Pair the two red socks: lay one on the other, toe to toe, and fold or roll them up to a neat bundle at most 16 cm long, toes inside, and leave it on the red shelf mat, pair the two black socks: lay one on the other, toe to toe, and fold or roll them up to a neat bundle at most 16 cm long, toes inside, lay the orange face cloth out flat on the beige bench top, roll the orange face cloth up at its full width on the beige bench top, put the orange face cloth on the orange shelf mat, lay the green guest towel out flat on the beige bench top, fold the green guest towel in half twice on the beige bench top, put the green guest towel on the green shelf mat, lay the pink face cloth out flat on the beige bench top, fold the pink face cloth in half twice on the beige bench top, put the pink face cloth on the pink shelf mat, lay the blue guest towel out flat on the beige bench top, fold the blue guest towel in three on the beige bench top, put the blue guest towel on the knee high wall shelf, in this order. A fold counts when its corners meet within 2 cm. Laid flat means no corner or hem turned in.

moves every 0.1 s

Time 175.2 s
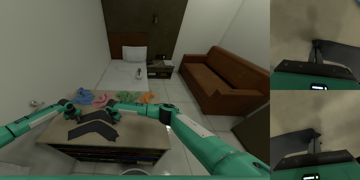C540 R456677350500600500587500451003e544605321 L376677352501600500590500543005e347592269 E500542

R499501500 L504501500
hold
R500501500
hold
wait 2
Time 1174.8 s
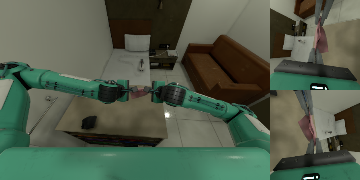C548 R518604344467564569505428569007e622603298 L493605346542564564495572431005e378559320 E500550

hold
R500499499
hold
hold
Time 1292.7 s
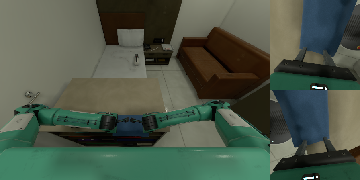C548 R516664312500595531500469595061e607608307 L463664312500595531499531405060e371602298 E500550

R501492476511500500500 L500492476511500500500
R500493476511500500504 L500493477511500500503
R500499479513500500500 L500499479513500500500
R500505482515500500500 L500506481515500500503e507519490
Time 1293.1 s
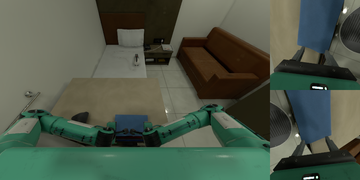C548 R516662301500587550500450587074e604613305 L463662302500587550499550413076e372608294 E500550

R500508482516500500500 L500508482516500500500e509520490
R500508483516500500504 L500508483516500500500e509520489
R500508487515500500500 L500508487515500500500e509517489
R500508491513500500500e491514489 L501508491514500500500e508515490
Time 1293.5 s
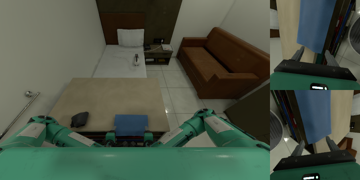C548 R516665296500575567500433575078e598621302 L463665296500575566500566425076e375616290 E500550

R500508494513500500500e497517482 L501508493513500500500e505515484
R501509496513500500500e501518478 L501509496513500500505e501516478
R501513506512500500500e506515477 L500513506512500500500e496513475
R500517515511500500500e510511478 L499516515511500500497e496508483
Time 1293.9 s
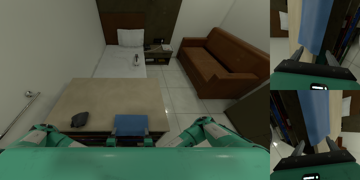C548 R516671297500559581500419559078e598628293 L463671297500559580500580441081e376623282 E500550

R500512513507500500500e507506486 L499511513507500500500e499503493
hold
hold
hold
hold
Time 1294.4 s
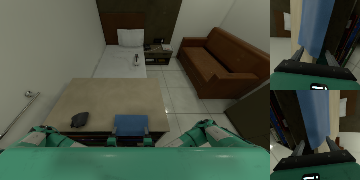C548 R516673299500556583500417556078e600630290 L463673299500556583500583444078e375624280 E500550

hold
R500500505500500500503e503499498 L501501505500500500503
R501500510500500500497e506499497 L501502510500500500496
R501501511 L501502511
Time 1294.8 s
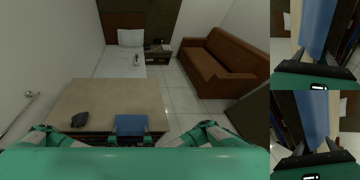C548 R516673302500556583500417556075e601629289 L463674302500556583500583444074e376623281 E500550

R500500510500500500494 L500501510500500500495
R500499506
R500498500500500500495 L500498500500500500495
R500497497e502501496 L500497498
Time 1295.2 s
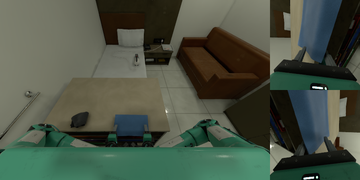C548 R516673304501556583500417556064e602629289 L463674304500556583500583444064e375622281 E500550

R500496497500500500494e503502493 L500497498500500500494
R501496497e503502495 L500497497
R501497497501500500494e501502497 L500496496500500500494
R500497496e501502495 L500496495
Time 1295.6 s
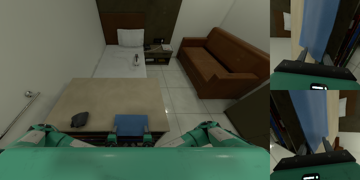C548 R516672303501556583500417556053e603630287 L463672303500556583500583444052e375622281 E500550

R500496495500500500493e502503492 L501496495500500500493
R500497495 L501496495
R500497496500500500493 L500497496501500500493
R500497497e502502495 L500497497
